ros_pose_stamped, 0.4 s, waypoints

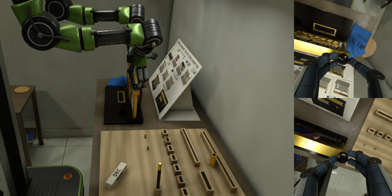R 503 -96 985, 0 0 -100, 44 -90 0, 25, tips 0 -24 145, 12 18 146, -12 18 146. L 508 225 985, 1 -1 -100, -17 98 -1, 24, tips 0 22 144, 12 -20 146, -12 -19 146. Base. Camera 386 -996 1423, 16 86 -48, 99 -14 7
right_pose: {position: {x: 0.5031, y: -0.0961, z: 0.9853}, orientation: {x: 0.975, y: 0.223, z: 0.000, w: 0.002}}
right_gripper: {position: 0.0246}
right_thumb: {thumb_x: 0.0000, thumb_y: -0.0235, thumb_z: 0.1445}
right_index: {index_x: 0.0115, index_y: 0.0185, index_z: 0.1463}
right_middle: {middle_x: -0.0115, middle_y: 0.0180, middle_z: 0.1462}
left_pose: {position: {x: 0.5084, y: 0.2254, z: 0.9852}, orientation: {x: -0.088, y: 0.996, z: -0.003, w: 0.003}}
left_gripper: {position: 0.0243}
left_thumb: {thumb_x: 0.0000, thumb_y: 0.0217, thumb_z: 0.1445}
left_index: {index_x: 0.0115, index_y: -0.0203, index_z: 0.1465}
left_middle: {middle_x: -0.0115, middle_y: -0.0191, middle_z: 0.1460}
base: {forward: 0.0000, left: 0.0000, turn_left: 0.000}

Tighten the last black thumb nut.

right_pose: {position: {x: 0.5025, y: -0.0958, z: 0.9861}, orientation: {x: 0.963, y: 0.270, z: -0.005, w: 0.002}}
right_gripper: {position: 0.0239}
right_thumb: {thumb_x: 0.0000, thumb_y: -0.0229, thumb_z: 0.1444}
right_index: {index_x: 0.0115, index_y: 0.0178, index_z: 0.1461}
right_middle: {middle_x: -0.0115, middle_y: 0.0173, middle_z: 0.1460}
left_pose: {position: {x: 0.5074, y: 0.2253, z: 0.9858}, orientation: {x: -0.136, y: 0.991, z: 0.001, w: 0.000}}
left_gripper: {position: 0.0227}
left_thumb: {thumb_x: 0.0000, thumb_y: 0.0195, thumb_z: 0.1445}
left_index: {index_x: 0.0115, index_y: -0.0209, index_z: 0.1465}
left_middle: {middle_x: -0.0115, middle_y: -0.0181, middle_z: 0.1459}
base: {forward: 0.0000, left: 0.0001, turn_left: 0.000}
